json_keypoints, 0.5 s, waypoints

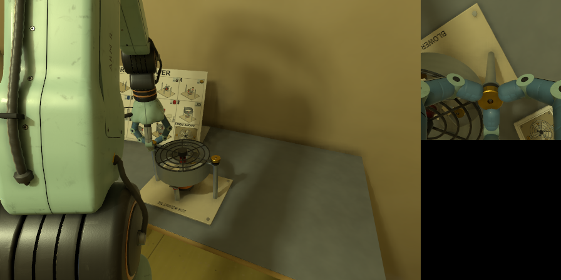R 361 200 139, -2 0 -100, 86 51 -1, 18, tips 0 -17 130, 14 9 130, -14 9 130. Base. Camera -113 -190 526, 78 34 -53, 39 -92 0
{"arm": {"points": [362.5, 199.6, 259.0, 344.5, 190.0, 139.2, 376.8, 209.3, 138.7], "thumb": [0.0, -17.3, 130.1], "index": [14.0, 8.6, 129.9], "middle": [-14.1, 8.9, 129.8]}, "base": [0.0, 0.0, 0.000]}

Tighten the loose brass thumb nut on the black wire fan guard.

{"arm": {"points": [360.4, 199.4, 261.0, 347.9, 203.3, 141.1, 369.6, 196.2, 140.8], "thumb": [0.0, -4.3, 122.1], "index": [-5.1, -2.9, 112.4], "middle": [5.0, -2.8, 112.3]}, "base": [0.1, 0.0, 0.000]}
